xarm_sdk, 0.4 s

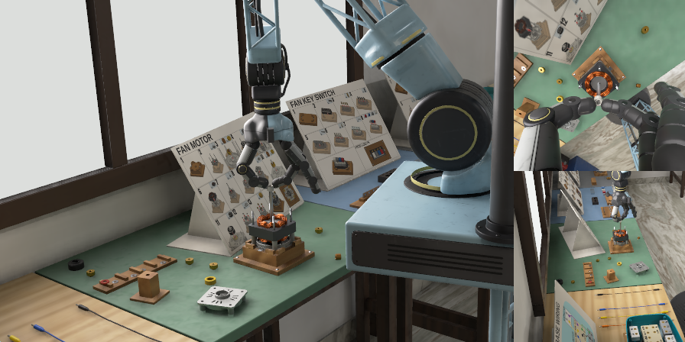R 527 -268 986, 0 0 -100, -87 -48 -1, 7, tips 0 -18 158, 30 101 173, 0 13 161, -30 101 173. Base. Camera -184 1257 1524, 42 -86 -29, -90 -42 -6
arm.set_servo_cartesian([526.9, -268.1, 985.7, -179.7, 0.0, -61.0])
arm.set_gripper_position(39)
arm.move_thumb(0.0, -17.5, 157.9)
arm.move_index(30.3, 100.5, 173.2)
arm.move_middle(0.0, 12.7, 160.9)
arm.move_ring(-30.3, 100.6, 173.4)
base.move(0.0, 0.0, 0.0)

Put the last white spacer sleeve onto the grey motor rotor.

arm.set_servo_cartesian([527.1, -268.2, 979.7, -179.7, 0.0, -61.0])
arm.set_gripper_position(0)
arm.move_thumb(0.0, -13.9, 155.5)
arm.move_index(30.3, 100.2, 173.4)
arm.move_middle(0.0, 7.3, 158.3)
arm.move_ring(-30.3, 100.9, 173.1)
base.move(0.2, 0.0, 0.0)
